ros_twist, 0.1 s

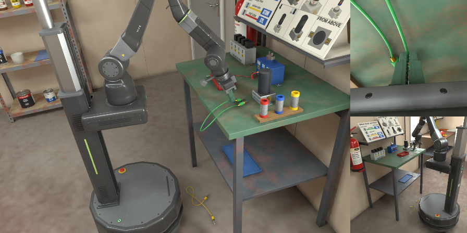R 565 -158 892, 33 4 -94, -13 99 0, 3. Base. Camera 249 -1279 1570, 4 84 -54, 99 -12 -11

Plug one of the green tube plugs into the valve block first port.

twist: {linear: {x: 0.052, y: 0.102, z: 0.017}, angular: {x: 0.00, y: 0.00, z: 0.00}}
gripper: {position: 0.000}
cmd_vel: {linear: {x: 0.000, y: 0.000}, angular: {z: 0.00}}
